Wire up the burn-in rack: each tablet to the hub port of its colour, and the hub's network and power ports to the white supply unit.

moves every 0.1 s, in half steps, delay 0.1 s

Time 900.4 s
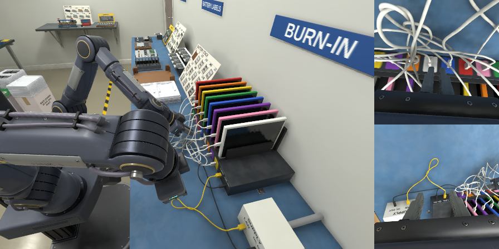C540 R494596309515594532465475590050e407541293 L509635396571569517477500597010e412551420

L513510494
L513510494
L515510493
L514510496499500498503
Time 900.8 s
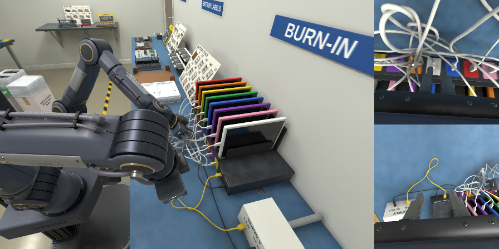C540 R494596309515594532465475590050e407541293 L511637395571569517477500597014e415552419

L511508498
L506504498
hold
hold
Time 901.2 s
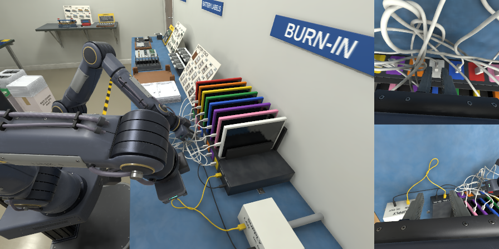C540 R494596309515594532465475590050e407541293 L514639394571568516477500597017e417554417

hold
hold
hold
L498498504
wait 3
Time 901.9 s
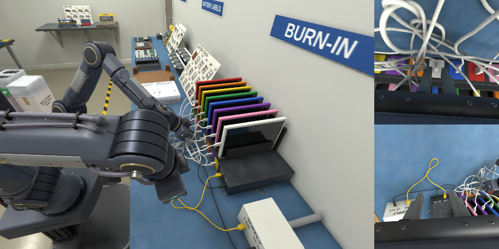C540 R494596309515594532465475590050e407541293 L514639394571568516477500597017e417554418

hold
hold
L501502502501498502500
L506506501
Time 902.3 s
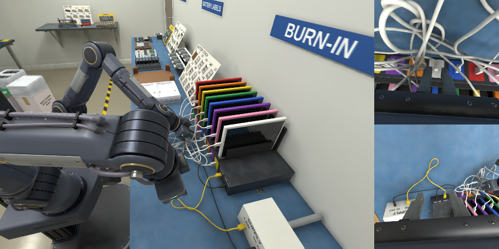C540 R494596309515594532465475590050e407541293 L514639394571568516477500597017e417554418

L509512503
L513514506499500503500
L515516505
L515514505498500501500
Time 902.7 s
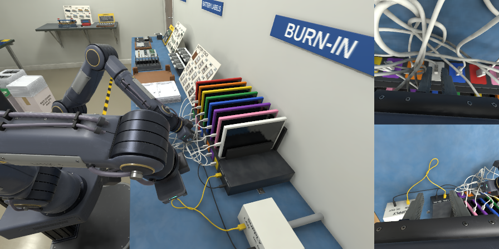C540 R494596309515594532465475590050e407541293 L517642395570570517476499597017e420556417

L511512502498500501500
L507508503
hold
hold
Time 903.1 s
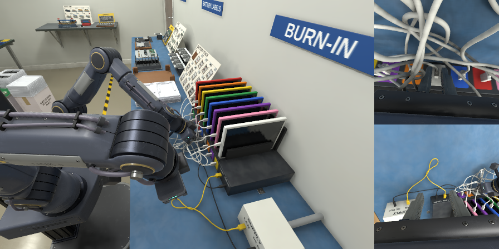C540 R494596309515594532465475590050e407541293 L520645395569570517476500597017e422559417

hold
L498498501501500502494
hold
R498498501
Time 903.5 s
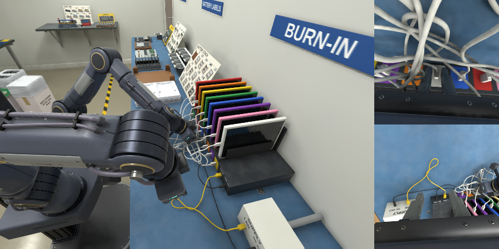C540 R494596309515594532465475590050e407541293 L520645395569571517476500597017e422559417

L498500501499500498497
hold
L500498500500500500497
hold
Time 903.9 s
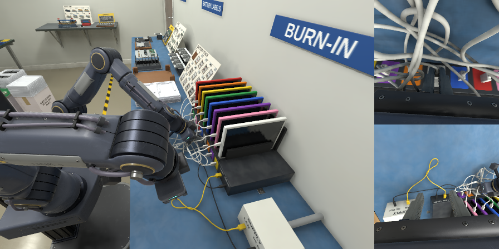C540 R494596309515594532465475590050e407541293 L520645396569570517476500597008e422559417

hold
hold
hold
L498500501500502496497
L498500501500502493500
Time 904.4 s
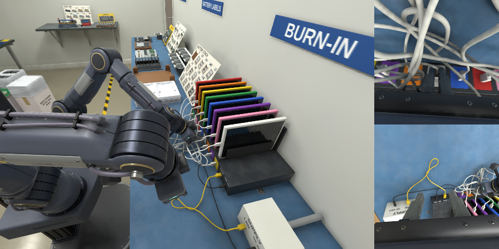C540 R494596309515594532465475590050e407541293 L520645396569571517476499597007e422559417

L498500501502500492500
L500498500502500492500
L501498502
L504498502
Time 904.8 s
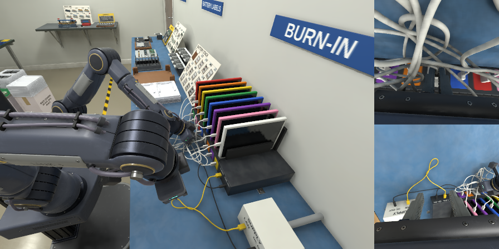C540 R494596309515594532465475590050e407541293 L520645396573566518476500597007e422559414

L507498503
L508498505
L508498505
L508498505
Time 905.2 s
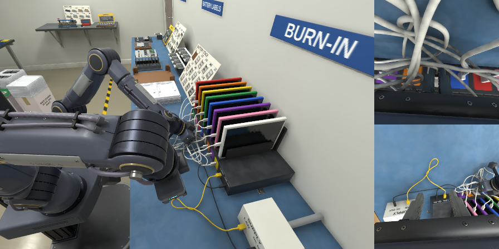C540 R494596309515594532465475590050e407541293 L520645396573566518477500597007e422559414

hold
L509498503
hold
hold
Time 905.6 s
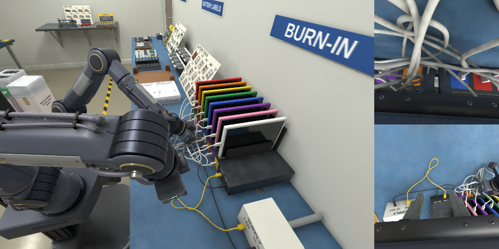C540 R494596309515594532465475590050e407541293 L520645396573567518477500597007e422559415

L505498504
L502498503
L498498501
L496498500
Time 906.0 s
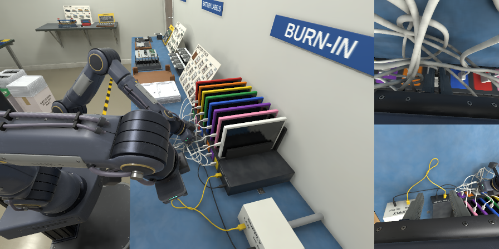C540 R494596309515594532465475590050e407541293 L520645396573566518477500597007e422559414

hold
hold
hold
L498498501
L498498501500500500509
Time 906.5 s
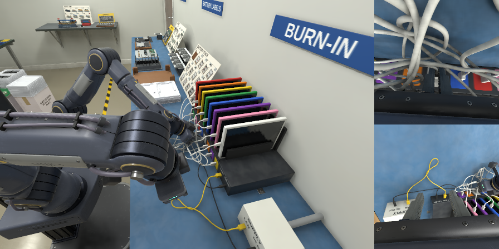C540 R494596309515594532465475590050e407541293 L520645396573566518477500597007e422558414

hold
hold
L499498503
hold
L496494500
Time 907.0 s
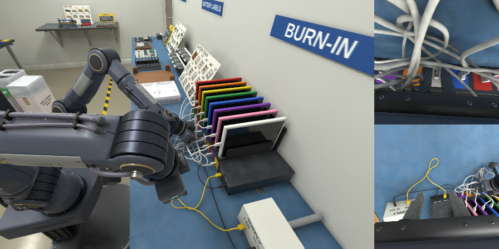C540 R494596309515594532465475590050e407541293 L520645396573566518477500597016e422559414

L489490498
L483484496
L479482497
L476480496
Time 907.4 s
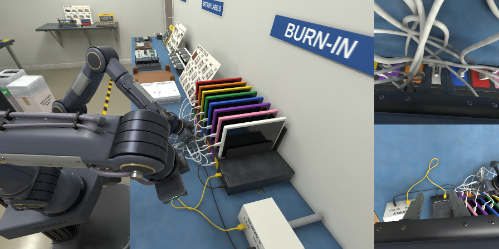C540 R494596309515594532465475590050e407541293 L517642395573566518477500597016e419556415

L476478496500500500503
L477478498500500500503
L479480501500500500497
L479482504
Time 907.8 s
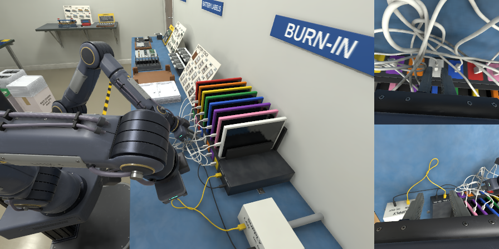C540 R494596309515594532465475590050e407541293 L513639394573566518477500597018e416553415

L477480505500500500493
L475480506
L474478505
L470476505
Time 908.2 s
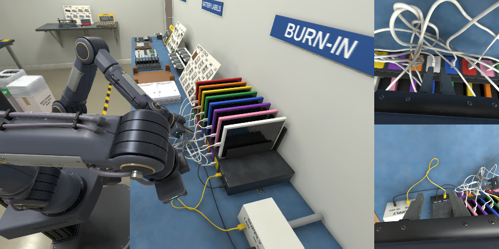C540 R494596309515594532465475590050e407541293 L508634395573566518477500597012e411549418

L468476506
L467476507
L464472507500498500503
L465472508
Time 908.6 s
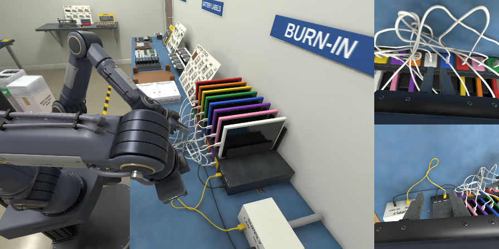C540 R494596309515594532465475590050e407541293 L501629396573566518476500597012e404545421

L464470511
L464468514497500502500
L463464517494500506505
L462462522490500511500
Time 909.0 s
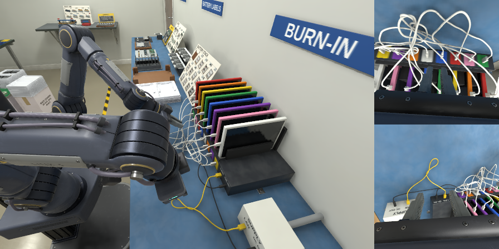C540 R494596309515594532465475590050e407541293 L493622399572568517476501597017e396541426

L460458526486500516504
L456454528485502517500
L456454531485502517505
L456456535485502517500
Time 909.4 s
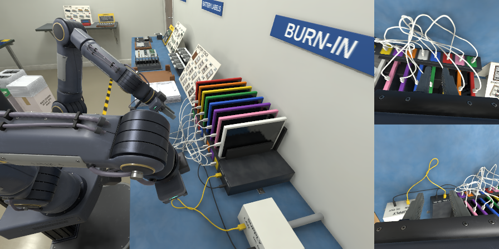C540 R494596309515594532465475590050e407541293 L486614404564576510477508597026e387539434

L456456538484502515505
L450452541482500516500
L447448546479500518505
L447448551479502518500
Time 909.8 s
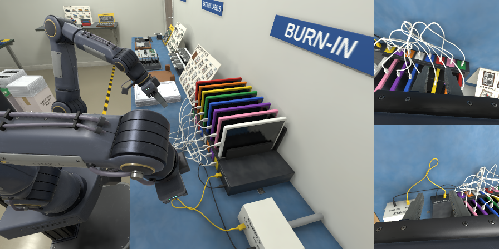C540 R494596309515594532465475590050e407541293 L476604412555584499476517595036e375539443

L447446555478502521506
L449446557478500521500
L450450556479500518504
L450452556478502517500
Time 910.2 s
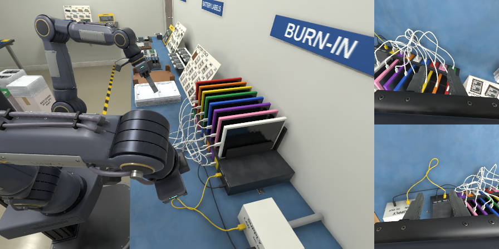C540 R494596309515594532465475590050e407541293 L465593424542589484473529592046e364539446

L454454551479502516503
L460462545483502514500
L467470538486502511500
L475480528491502508500
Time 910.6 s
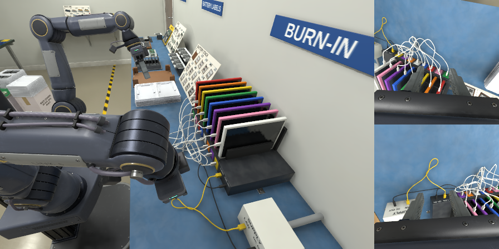C540 R494596309515594532465475590050e407541293 L455583435532590469471540587049e359539447

L485488517493500504500
L491492508497500502500
L495496503498500501504
hold
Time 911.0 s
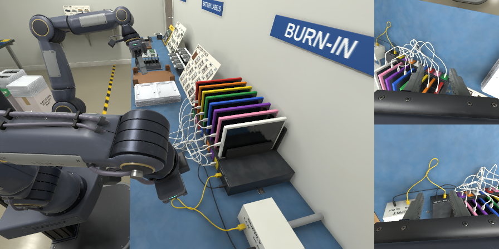C540 R494596309515594532465475590050e407541293 L453581437530589466471542586049e358539447

hold
hold
L499500498500500500497
hold
hold
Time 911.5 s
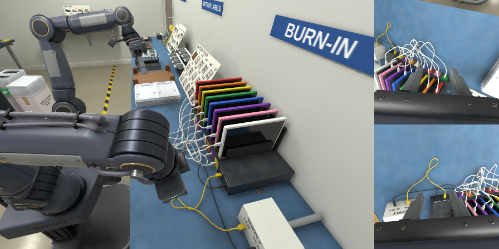C540 R494596309515594532465475590050e407541293 L453581437530589466471543586053e359539447

hold
hold
R500498504501500497500
R505498511501502497497
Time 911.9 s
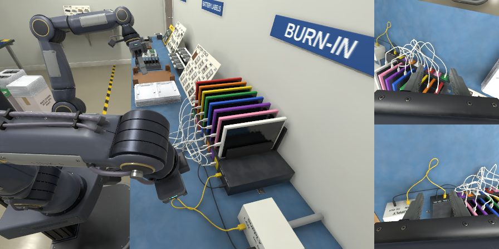C540 R494596309515594532465475590050e407541293 L453581437530589466471543586050e359539447

R512498523500504496507
R519500533499506491504
R521500541498508489500
R524500549497508488492
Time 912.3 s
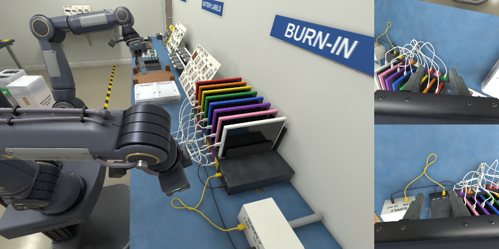C540 R497596313519593531466476591050e407541294 L453581437530589466471543586050e359539447

R530502557497508485493
R532502560497510485495
R536502563496510483500
R536500563496508483496
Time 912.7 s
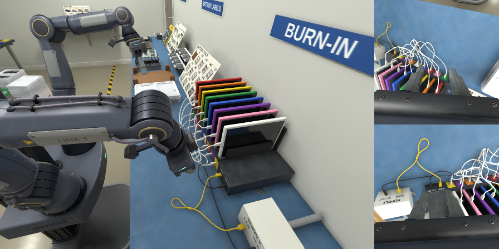C540 R504597327532591527471482594037e409541296 L453581437530589466471543586050e359539447

R534500564496508483500
R534500561496508483496
R531502556496508483500
R529504553496506483497
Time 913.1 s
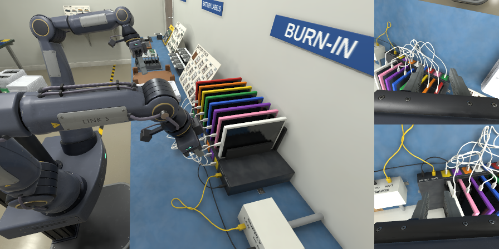C540 R511597339542588523474488596029e413541299 L453581437530589466471543586050e359539447

R526504545496504486500
R525504539497502488500
R522510534497502488500
R519516530497502488495
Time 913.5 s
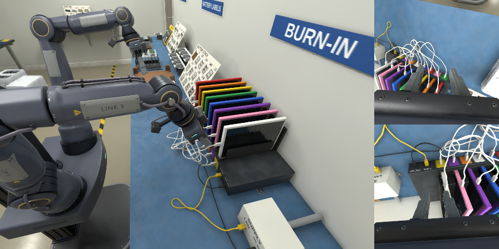C540 R518599349552583518477493597026e417541304 L453581437530589466471543586050e359539447

R519526526496500491500
R521532525496500491500
R518536524496500491500
R512534523498500489497
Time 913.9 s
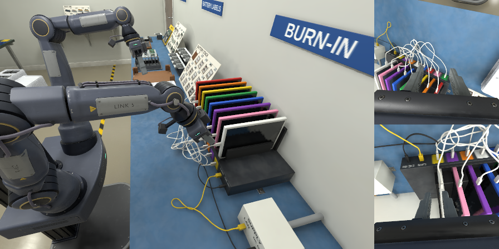C540 R523604355558580516477498597021e421542309 L453581437530589466471543586050e359539447

R508526516497500492507
R504518509 L497498499
R502508503
R500500500502500499500
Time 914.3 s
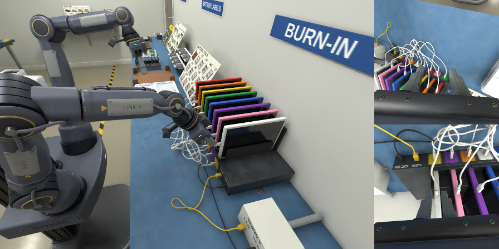C540 R525610359562577514477501597018e424543313 L453581437530589466471543586050e359539447

R499498498
hold
hold
hold
R500502500
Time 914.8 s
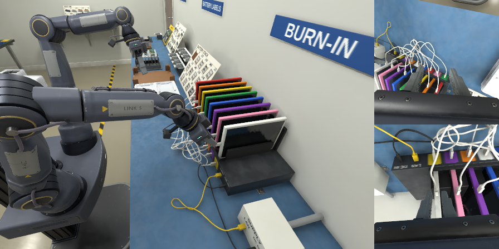C540 R525611359563577515477500597018e424543312 L453581437530589466471543586050e359539447

R503506501
R507510500
R510512501
R511516502
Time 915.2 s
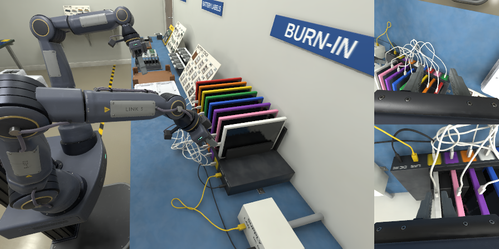C540 R526612359563577515477500597018e425544313 L453581437530589466471543586050e359539447

R512516504
R509512503
R506508501
R502504499
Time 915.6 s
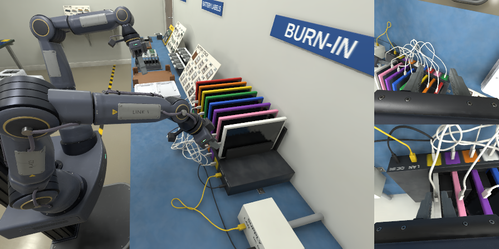C540 R529616360562577515477500597018e428545315 L453581437530589466471543586050e359539447

hold
hold
R497498499500500500492
hold
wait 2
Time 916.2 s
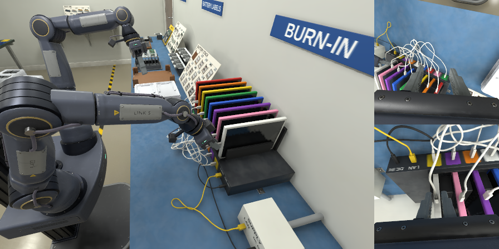C540 R529616360562577515477500597018e428545315 L453581437530589466471543586050e359539447

R500498500499500498494
R500498500499500498496
hold
R498498501500500500497
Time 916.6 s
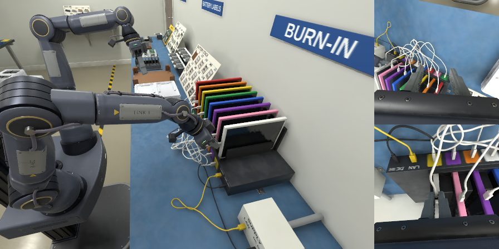C540 R529616360563577514477501597006e428545315 L453581437530589466471543586050e359539447

hold
hold
R500498500
R502498499502498499500
R504498500
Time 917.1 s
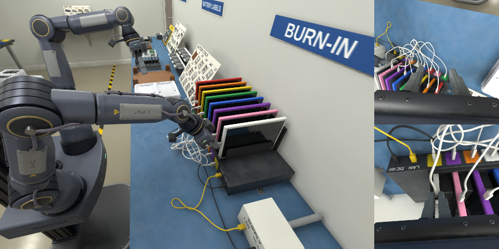C540 R529616360563577514477501597006e428545315 L453581437530589466471543586050e359539447

R504498500
R507498500
R510498501
hold
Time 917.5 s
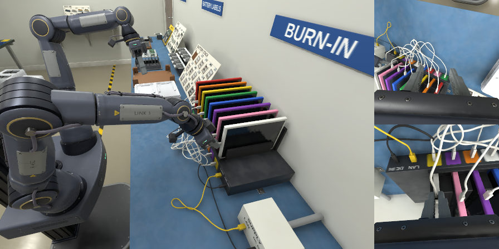C540 R530616360562577515476500597006e429546315 L453581437530589466471543586050e359539447

R513498501
hold
hold
hold
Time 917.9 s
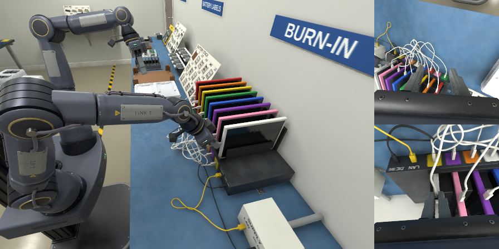C540 R530616360561578515477500597006e429546315 L453581437530589466471543586050e359539447

R507498500
R503498498
R501498497
R496498498
hold
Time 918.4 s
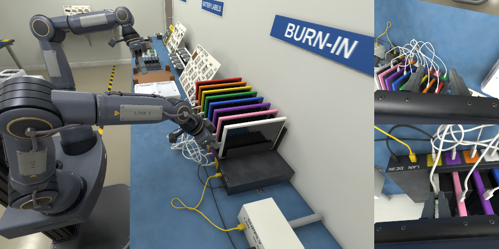C540 R530616360562577515476500597006e429546315 L453581437530589466471543586050e359539447

hold
hold
hold
R499498498
R500498500500500500514
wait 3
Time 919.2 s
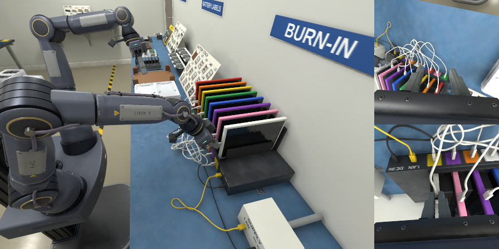C540 R530616360563577515476500597006e428545315 L453581437530589466471543586050e359539447

hold
hold
hold
R491492497
R482482495
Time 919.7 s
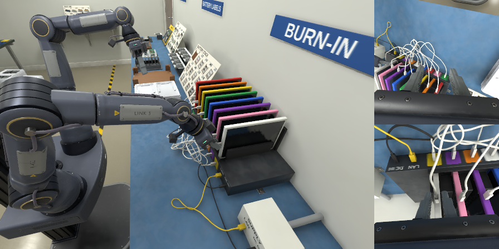C540 R530616360563576515476500597020e428545315 L453581437530589466471543586050e359539447

R475472495
R471464495500500500504
R470456491500500504500
R467452486500500507511
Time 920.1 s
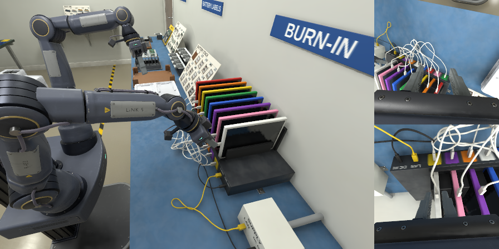C540 R525611359563576515476500597020e424543313 L453581437530589466471543586050e359539447

R467452478500500512500
R465452475501500516505
R466458472502500518500
R464468471503498515506
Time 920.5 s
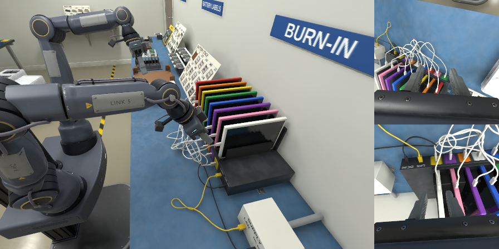C540 R518601355556581515477498597036e418541308 L453581437530589466471543586050e359539447

R463474464503498515500
R459476462502498518505
R457476459503496519500
R455474455502494518505
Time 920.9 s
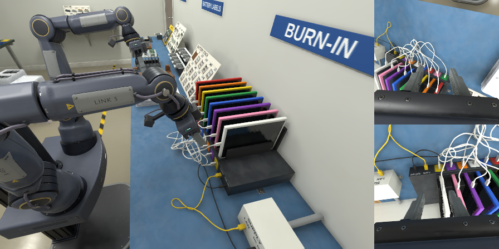C540 R511595348546587517476493597047e414540303 L453581437530589466471543586050e359539447

R456476454504494517500
R459478458504494517504
R461480458501494516500
R464484459501494513503
